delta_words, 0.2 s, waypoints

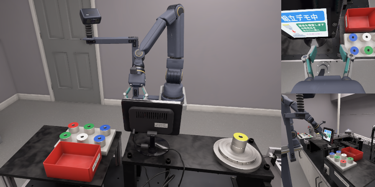R -26 414 760, -8 77 -63, -99 1 14, 69. Camera 565, 0 43 90, 100 1 0

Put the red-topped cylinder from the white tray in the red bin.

R left 55 down 14 away 7 cw 8 tipleft 1
